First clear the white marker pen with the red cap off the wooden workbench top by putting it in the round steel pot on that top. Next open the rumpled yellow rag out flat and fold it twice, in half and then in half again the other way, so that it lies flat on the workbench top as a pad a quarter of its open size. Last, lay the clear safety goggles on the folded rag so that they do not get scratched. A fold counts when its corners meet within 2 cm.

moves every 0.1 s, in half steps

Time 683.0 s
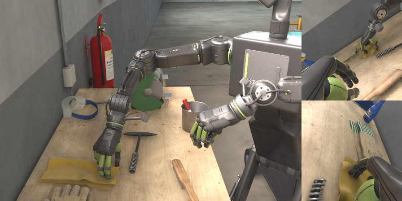C523 R465659481499600498461498408057t515511624i524582625m506582625r490540566l479539559e494592575 L535617452480597513598520500006t515464625i524443625m506443625r490460566l478461560e641566421

R501504496t501493500i500508500m500508500
R501502496t501494500i500507500m500507500
R501502496t501492500i500508500m500508500
R501504496t501493500i500506500m500506500
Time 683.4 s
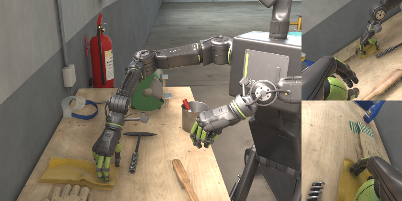C523 R464659479499600498461498408073t515504624i524592625m506592624r490540566l479539559e494592574 L535617452480597513598520500006t515464625i524443625m506443625r490460566l478461560e641566421

R501504496t501494500
Rm500502501
Ri500500501
Rt500504501i500498501m500498501r500500499
Rt500511501i500494501m500495500r500500498l500501499
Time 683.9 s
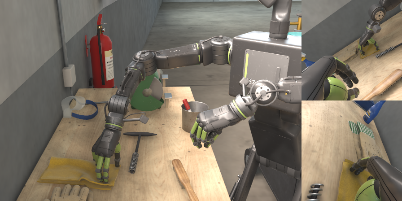C523 R464659479499600498461498408077t515502624i524593626m506594625r490540566l479539559e494593573 L535617452480597513598520500006t515464625i524443625m506443625r490460566l478461560e641566421

Rt501516500i500492500m500492499r500500497l500500497
R500500500509500497500t501517500i500492500r500500497
R499498498521500493500i500494500m500495500r500500497l501500497
R498494494524500491500i500494499m500495500r500500497
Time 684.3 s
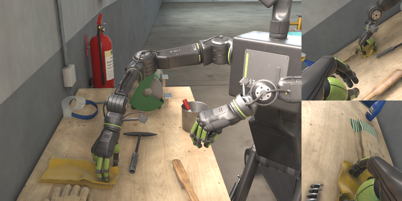C523 R464658479502600505461506408054t516517624i524586626m506586624r490540563l479539556e494592569 L535617452480597513598520500006t515464625i524443625m506443625r490460566l478461560e641566421

R499488496523500492500t500502500r500500497l501501498
R503472501515500495500i500495500m500496501r500500497l500500498
R503454503506504498500t500502499i500496500m500496500r500501498l500501499
R501448502499516503500t500508499i500494500m500493500l500501499
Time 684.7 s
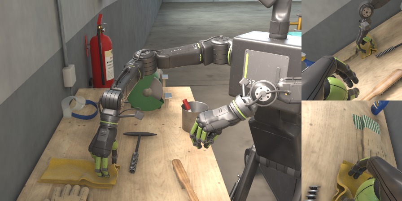C523 R464653478507599516461517410046t516519624i524580625m506581625r490540560l479540554e494588564 L535618452480597513598520500006t515464625i524443625m506443625r490460566l478461560e641566421

R498456501498530505500t500512498i499492499m500492499r500501499l500501499
R499474498496548506500t499499500i500496500m500497500r500500507l500499506e499476498
R501488497498538505500t500498500i500499500
Rt499493502i501500501m500499501r499500505l500499505
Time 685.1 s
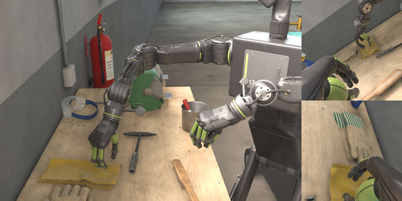C523 R463647478507599512438514423036t515524623i523574625m506575625r491540564l479539558e494584564 L536617452480597513598520500006t515464625i524443625m506443625r490460566l478461560e641566421

Rt500496501r499500502
hold
R503496501498506501500i500499500
R501496502497520503500
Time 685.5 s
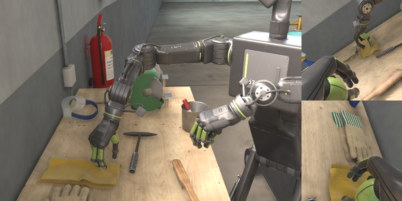C523 R463647478507599512436513425038t515520624i524574626m506574625r490540566l479539559e494584564 L535617452480597513598520500006t515464625i524443625m506443625r490460566l478461560e641566421

R498496501498538505500
R499494498496556506500
R499492498495566508500
R497494499495570508500e508492457
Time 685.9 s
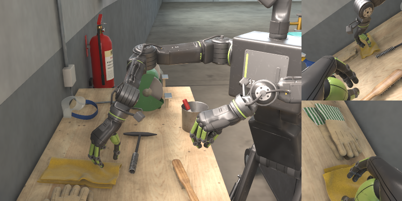C523 R462647478506600507412508453038t515520624i524573626m506574625r490540566l479539559e494583561 L535617452480597513598520500006t515464625i524443625m506443625r490460566l478461560e641566421

R497494499495570508500
R497492499495570508500
R497496499494564506500
R499496498496548506500
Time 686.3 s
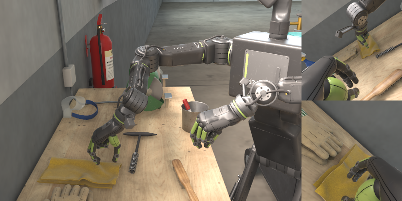C523 R461646477502600501400502502038t515520624i524573626m506574625r490540566l479539559e497583551 L535617452480597513598520500006t515464625i524443625m506443625r490460566l478461560e641566421

R500496500498530505500
R501496502499514503500
hold
hold
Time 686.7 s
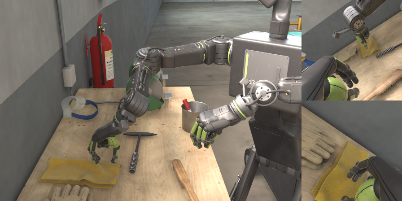C523 R461646477500600500401500516038t515520624i524573626m506574625r490540566l479539559e498584548 L536617452480597513598520500006t515464625i524443625m506443625r490460566l478461560e641566421

R503498501500500500500
R503512501
R503530503500502500500
R504542505
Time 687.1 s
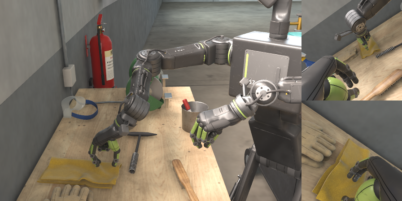C523 R461650477500600500401500517038t515520624i524573626m506574625r490540566l479539559e498585548 L536617452480597513598520500006t515464625i524443625m506443625r490460566l478461560e641566421

R504544505
R503540503
R503532501
R503520501
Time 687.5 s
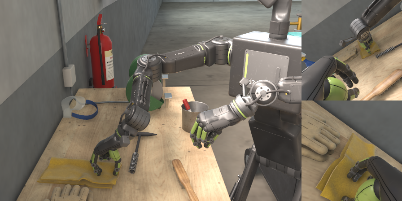C523 R461659477500600500401500517038t515520624i524573626m506574625r490540566l479539559e499590547 L535617452480597513598520500006t515464625i524443625m506443625r490460566l478461560e641566421

R501508502
R503506501
R503504501t500502500i500497500m500497500
Rt500505500i500495500m500495500
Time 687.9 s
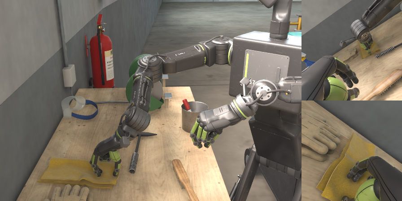C523 R461659477500600500401500517038t515520624i524573626m506573625r490540566l479539559e499591547 L536617452480597513598521500006t515464625i524443625m506443625r490460566l478461560e641566421

Ri500494500
R503504503t500505500i500494500m500495500
R503504503t501505500i500494500m500495500
Ri500494500m500495500
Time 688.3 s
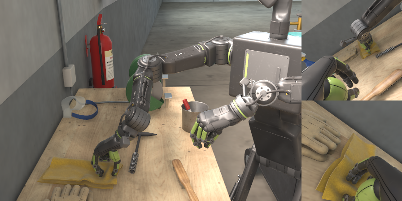C523 R461659477500600500401500517026t515525625i524565626m506566625r490540566l479539559e499591547 L536617452480597513598520500006t515464625i524443625m506443625r490460566l478461560e641566421

Rt500505500i500493500m500495500
Rt500505500i500493500m500495500
Rt500505500i500493499m500495500
Rt500506500i500492499m500495500
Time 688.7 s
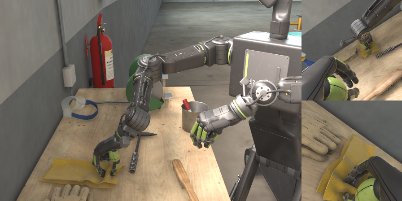C523 R461659477500600500401500517016t515529625i524559626m506561625r490540566l479539559e499591547 L536617452480597513598520500006t515464625i524443625m506443625r490460566l478461560e641566421

Rt500506499i499493499m500495500
Rt500507500i499494500m500495500
Rt501503499i499493499m500495500
Ri499492499m500494500
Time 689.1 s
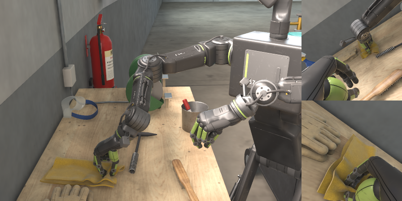C523 R461659477500600500401500517010t514530625i524554626m506556626r490540566l479539559e499591547 L536617452480597513598520500006t515464625i524443625m506443625r490460566l478461560e641566421

Ri499492498m500494499
R503504503m500493499
Rm500493499
Ri499498499
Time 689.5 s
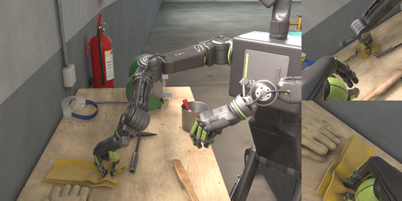C523 R461659477500600500401500517008t514528625i524550626m507551626r490540566l479539559e499591547 L535617452480597513598520500006t515464625i524443625m506443625r490460566l478461560e641566421

Rt501509498i499496498m499497498r500500499
Rt502514497i498493498m499496497r500500497l500500498
Rt502518496i497491497m499494496l501500497
Rm499493496r500500497
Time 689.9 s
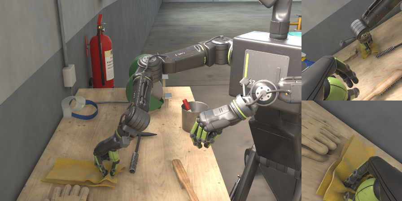C523 R461659477500600500401500517006t514530625i524550626m507552626r490540564l479539557e499591547 L536617452480597513598520500006t515464625i524443625m506443625r490460566l478461560e641566421

Rr500500497l501501497
Rt503517495m499492496
Rr500500497l500500498
Rr500501497l500500498
R498492505
